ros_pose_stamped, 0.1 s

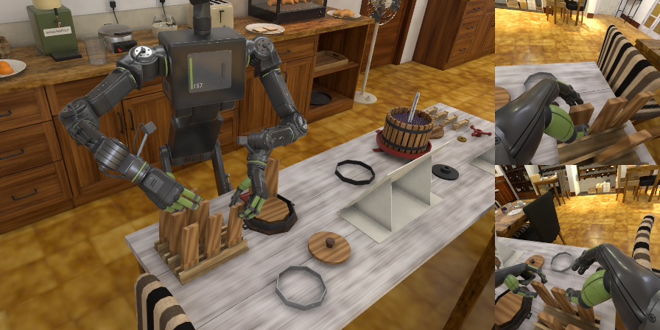R 589 -229 1051, -20 68 -71, 97 26 -3, 34, tips 15 23 124, 23 71 126, 6 71 125, -10 40 66, -21 39 60. L 547 -76 927, 8 -70 -71, -97 -23 11, 34, tips 15 -22 125, 24 -71 126, 6 -71 125, -10 -40 66, -21 -39 60. Base. Camera 1362 -444 1679, -75 36 -55, 41 91 4
right_pose: {position: {x: 0.5887, y: -0.2291, z: 1.0509}, orientation: {x: -0.566, y: -0.730, z: -0.223, w: 0.312}}
right_gripper: {position: 0.0336}
right_thumb: {thumb_x: 0.0154, thumb_y: 0.0225, thumb_z: 0.1244}
right_index: {index_x: 0.0233, index_y: 0.0708, index_z: 0.1256}
right_middle: {middle_x: 0.0062, middle_y: 0.0714, middle_z: 0.1252}
right_ring: {ring_x: -0.0099, ring_y: 0.0400, ring_z: 0.0662}
right_little: {little_x: -0.0213, little_y: 0.0391, little_z: 0.0598}
left_pose: {position: {x: 0.5467, y: -0.0763, z: 0.9268}, orientation: {x: 0.739, y: -0.557, z: 0.262, w: 0.273}}
left_gripper: {position: 0.0340}
left_thumb: {thumb_x: 0.0154, thumb_y: -0.0225, thumb_z: 0.1246}
left_index: {index_x: 0.0238, index_y: -0.0714, index_z: 0.1256}
left_middle: {middle_x: 0.0061, middle_y: -0.0715, middle_z: 0.1252}
left_ring: {ring_x: -0.0101, ring_y: -0.0401, ring_z: 0.0663}
left_little: {little_x: -0.0214, little_y: -0.0392, little_z: 0.0598}
base: {forward: 0.0000, left: 0.0000, turn_left: 0.000}

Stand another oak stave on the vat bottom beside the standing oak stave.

right_pose: {position: {x: 0.5887, y: -0.2292, z: 1.0509}, orientation: {x: -0.566, y: -0.730, z: -0.223, w: 0.312}}
right_gripper: {position: 0.0339}
right_thumb: {thumb_x: 0.0154, thumb_y: 0.0227, thumb_z: 0.1244}
right_index: {index_x: 0.0236, index_y: 0.0704, index_z: 0.1257}
right_middle: {middle_x: 0.0061, middle_y: 0.0715, middle_z: 0.1252}
right_ring: {ring_x: -0.0098, ring_y: 0.0401, ring_z: 0.0666}
right_little: {little_x: -0.0206, little_y: 0.0387, little_z: 0.0594}
left_pose: {position: {x: 0.5467, y: -0.0764, z: 0.9269}, orientation: {x: 0.739, y: -0.557, z: 0.262, w: 0.273}}
left_gripper: {position: 0.0180}
left_thumb: {thumb_x: 0.0154, thumb_y: -0.0324, thumb_z: 0.1248}
left_index: {index_x: 0.0221, index_y: -0.0643, index_z: 0.1242}
left_middle: {middle_x: 0.0039, middle_y: -0.0642, middle_z: 0.1228}
left_ring: {ring_x: -0.0100, ring_y: -0.0402, ring_z: 0.0665}
left_little: {little_x: -0.0211, little_y: -0.0392, little_z: 0.0599}
